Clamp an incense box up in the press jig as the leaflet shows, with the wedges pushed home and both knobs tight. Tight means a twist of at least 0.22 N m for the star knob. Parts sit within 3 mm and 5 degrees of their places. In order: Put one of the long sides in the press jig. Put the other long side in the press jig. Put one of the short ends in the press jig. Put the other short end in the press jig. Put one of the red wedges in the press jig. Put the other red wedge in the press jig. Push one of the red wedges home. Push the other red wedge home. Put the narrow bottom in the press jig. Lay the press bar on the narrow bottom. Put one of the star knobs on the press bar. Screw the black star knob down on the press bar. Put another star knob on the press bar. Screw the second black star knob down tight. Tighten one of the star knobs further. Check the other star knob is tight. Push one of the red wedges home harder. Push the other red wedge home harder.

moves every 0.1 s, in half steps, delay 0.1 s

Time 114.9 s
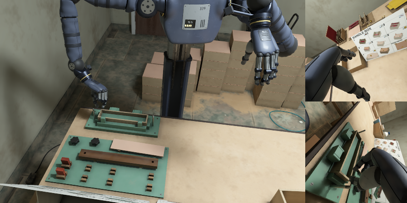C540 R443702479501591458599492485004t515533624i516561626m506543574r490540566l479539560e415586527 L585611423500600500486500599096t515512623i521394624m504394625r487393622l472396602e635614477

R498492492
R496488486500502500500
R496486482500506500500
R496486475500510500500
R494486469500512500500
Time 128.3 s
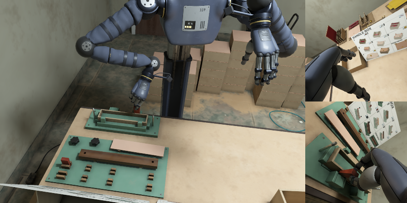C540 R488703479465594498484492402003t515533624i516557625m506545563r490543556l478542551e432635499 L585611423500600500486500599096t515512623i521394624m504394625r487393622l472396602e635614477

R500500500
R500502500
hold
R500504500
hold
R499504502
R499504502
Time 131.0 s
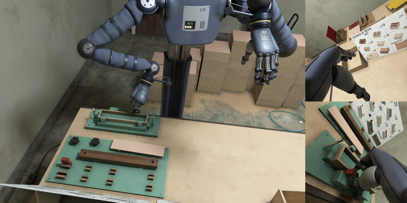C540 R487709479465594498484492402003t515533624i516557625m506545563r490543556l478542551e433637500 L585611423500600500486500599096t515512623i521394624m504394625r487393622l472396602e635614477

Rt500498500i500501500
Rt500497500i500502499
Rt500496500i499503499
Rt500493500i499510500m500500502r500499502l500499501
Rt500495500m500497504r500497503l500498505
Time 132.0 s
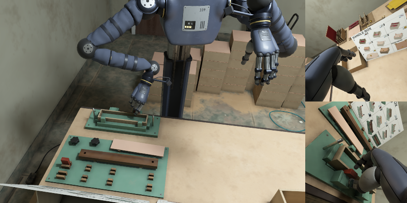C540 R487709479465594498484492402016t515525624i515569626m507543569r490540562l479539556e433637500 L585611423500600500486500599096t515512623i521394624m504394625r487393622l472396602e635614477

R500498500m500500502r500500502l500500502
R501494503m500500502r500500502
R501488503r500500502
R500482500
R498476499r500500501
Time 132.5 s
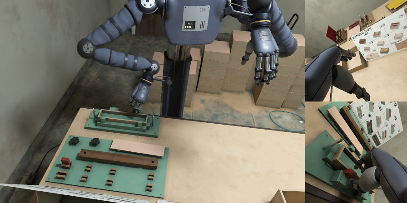C540 R487708479465594498484492402016t515525624i515569626m507543574r490540565l479539559e432637500 L585611423500600500486500599096t515512623i521394624m504394625r487393622l472396602e635614477

R496476498
R496482498
hold
R500498500
hold
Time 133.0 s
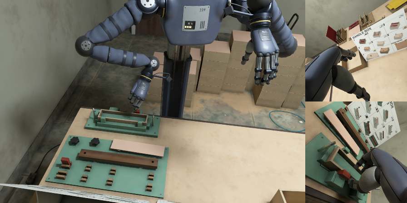C540 R487703479465594498484492402016t515525624i515569626m507543574r490540566l479539559e431634500 L585611423500600500486500599096t515512623i521394624m504394625r487393622l472396602e635614477

hold
R498500499
R494498494
R489496487
R481494480
R473492474
R466490467500498500500
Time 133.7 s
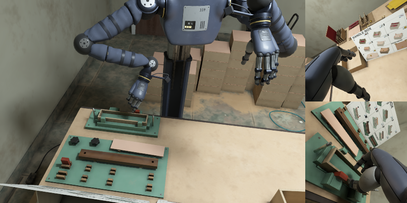C540 R484702476465594498484492402016t515525624i515569626m507543574r490540566l479539559e429632501 L585611423500600500486500599096t515512623i521394624m504394625r487393622l472396602e635614477

R458492461
R453494453
R448494446
R442498440
R441500438
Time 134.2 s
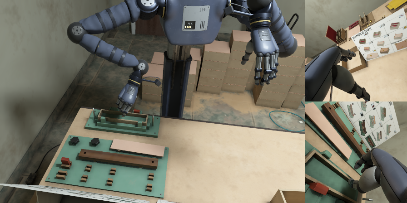C540 R472700465465594498485493401016t515525624i515569626m507543574r490540566l479539559e422621507 L585611423500600500486500599096t515512623i521394624m504394625r487393622l472396602e635614477

R443502439
R443502439501498498500
R440502439
R439500441
R439500441
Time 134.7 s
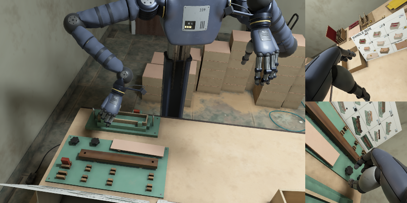C540 R456701448465594499486494401016t515525624i515569626m507543574r490540566l479539559e419614512 L585611423500600500486500599096t515512623i521394624m504394625r487393622l472396602e635614477

R440502439
R442502440e503492490
R440502439500498500500
R435502439
R437504440
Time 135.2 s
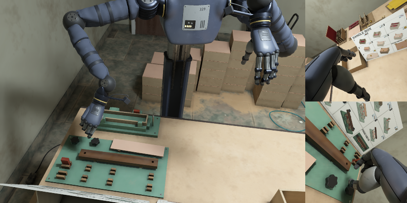C540 R439701431465594499486494401016t515525624i515569626m507543574r490540566l479539559e419612510 L585611423500600500486500599096t515512623i521394624m504394625r487393622l472396602e635614477

R442506440
R450512442
R457516446
R464516453500498500500
R471514461
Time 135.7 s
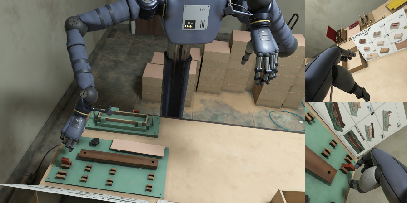C540 R424704416466594499487494401016t515525624i515569626m507543574r490540566l479539559e422615504 L585611423500600500486500599096t515512623i521394624m504394625r487393622l472396602e635614477

R477512471
R482510479e512504479
R490506485
R494502490
hold
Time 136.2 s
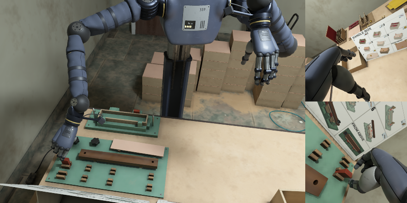C540 R418708408466594499487494401016t515525624i515569626m507543574r490540566l479539559e426618498 L585611423500600500486500599096t515512623i521394624m504394625r487393622l472396602e635614477

hold
hold
R499506502
R499514502
R500520500
R502522501
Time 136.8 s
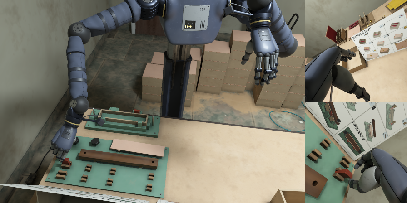C540 R417709408466594499487494401016t515525624i515569626m507543574r490540566l479539559e427619497 L585611423500600500486500599096t515512623i521394624m504394625r487393622l472396602e635614477

R500518500
R500516500
R502512501
R502508501
R501504498
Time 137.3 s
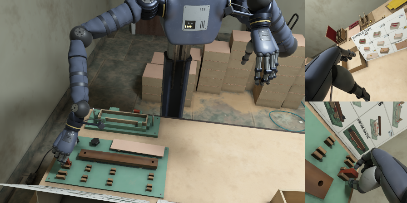C540 R417714408466594499487494401016t515525624i515569626m507543574r490540566l479539559e428622496 L585611423500600500486500599096t515512623i521394624m504394625r487393622l472396602e635614477

hold
hold
Rt500504500i500495500
Rt500505500i500494500
Ri500494500
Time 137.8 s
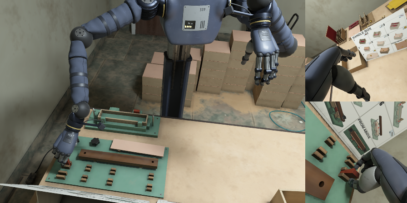C540 R418715407466594499487494401013t515527624i515567626m507543574r490540566l479539559e429622496 L585611423500600500486500599096t515512623i521394624m504394625r487393622l472396602e635614477

Rt500504500i501494500
Rt500504500i501494500
Rt500504500i501494500
Rt500504500i500494500
Rt500501500i500497499
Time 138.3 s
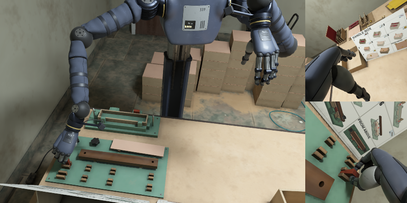C540 R418715407466594499487494401004t515532624i516559626m507543574r490540566l479539559e429622496 L585611423500600500486500599096t515512623i521394624m504394625r487393622l472396602e635614477

Rt501505498i501494497m500500499r500500499l500500499
Rt501509497i502491496m500500497r500500497l500500497
Rl501500497
Ri501492498m500500497r500500497
Rm500500497r500500497l501501497
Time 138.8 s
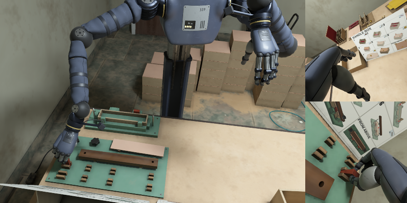C540 R417715407466594499487494401002t515533624i516557625m507544572r490540563l479539557e429622496 L585611423500600500486500599096t515512623i521394624m504394625r487393622l472396602e635614477

Rm500500497
Rm500500497r500500497
Rm500500497r500500497l500500498
R499498502
R499494502m500500497r500501498l500500498
R500490500
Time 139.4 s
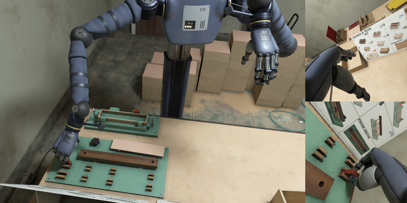C540 R417715407466594499487494401002t515533624i516557626m507544567r491540559l479540553e429622496 L585611423500600500486500599096t515512623i521394624m504394625r487393622l472396602e635614477

R502486501m500500497r499501499l500501499
R502482501
R500478500m500501498r499501499l500501499
R500474500
R501470503
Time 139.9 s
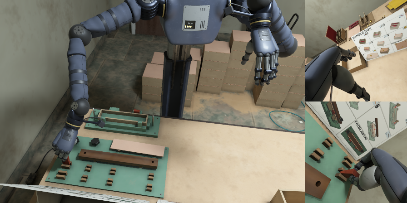C540 R418711407466594499487494401003t515533624i516557626m507544564r490541557l479541552e427620497 L585611423500600500486500599096t515512623i521394624m504394625r487393622l472396602e635614477

R501464503r500502499l500501500
R502460505
R509458516
R520460529
R530470544
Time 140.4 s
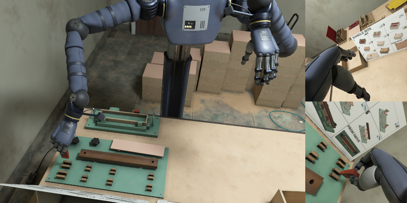C540 R419701409466594499487494401003t515533624i516557626m507545563r490543556l478542551e424615501 L585611423500600500486500599096t515512623i521394624m504394625r487393622l472396602e635614477

R538482555
R542490564
R543492567
R543492567500500500500
R544494565
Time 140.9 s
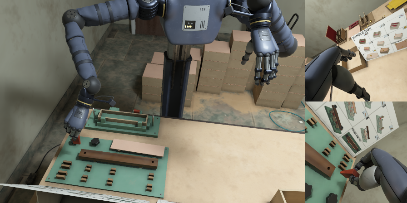C540 R429696424465594499487494401003t515533624i516557626m507545563r490543556l478542551e418610512 L585611423500600500486500599096t515512623i521394624m504394625r487393622l472396602e635614477

R542496564500502500500
R542498564
R543498567500500500500
R542496569499500502500
R542494569
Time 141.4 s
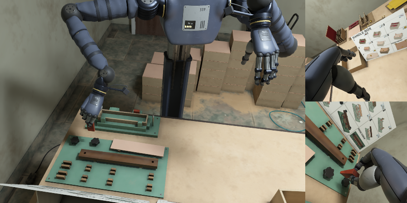C540 R441694442465594498487493401003t515533624i516557626m507545563r490543556l478542551e416606519 L585611423500600500486500599096t515512623i521394624m504394625r487393622l472396602e635614477

R543494567500500500500
R540496568
R536500568500500500500
R529506568
R525514566500500500500
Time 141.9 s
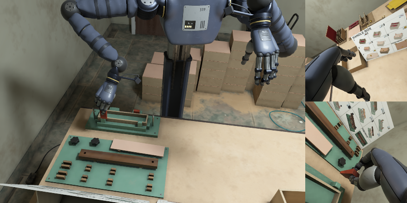C540 R452693461465593497487492401003t515533624i516557626m507545563r490543556l478542551e415604523 L585611423500600500486500599096t515512623i521394624m504394625r487393622l472396602e635614477

R519518561
R513518555500500500500
R508516548
R507514541
R507510533500500500500
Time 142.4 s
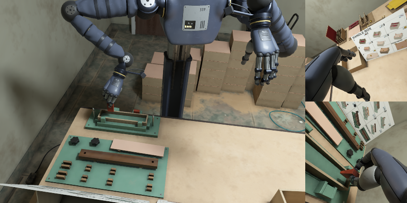C540 R457697476465593496487491401003t515533624i516557626m507545563r490543556l478542551e415605523 L585611423500600500486500599096t515512623i521394624m504394625r487393622l472396602e635614477

R504506525
R503504515
R501502510
R502502505
hold
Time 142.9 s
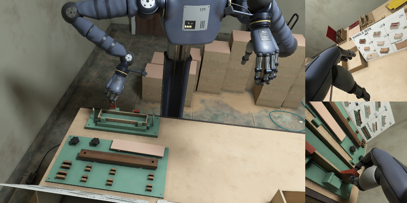C540 R458699483465593496487491401003t515533624i516557626m507545563r490543556l478542551e415607523 L585611423500600500486500599096t515512623i521394624m504394625r487393622l472396602e635614477

hold
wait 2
R500502500498500499500
R500504500
R500506500498500499500
R500508500
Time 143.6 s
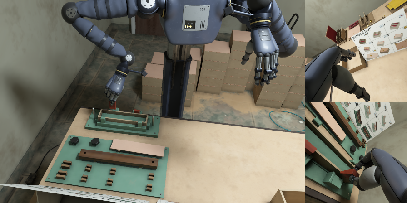C540 R458700483465594495487490401003t515533624i516557626m507545563r490543556l478542551e415607523 L585611423500600500486500599096t515512623i521394624m504394625r487393622l472396602e635614477

R502508501
R502508501
R500510500
R500508500
R500506500
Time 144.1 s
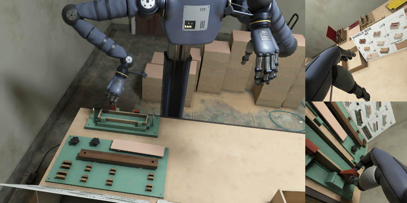C540 R458702483465594495487490401003t515533624i516557626m507545563r490543556l478542551e416609522 L585611423500600500486500599096t515512623i521394624m504394625r487393622l472396602e635614477

R500504500
hold
R502500501
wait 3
R499502502
hold
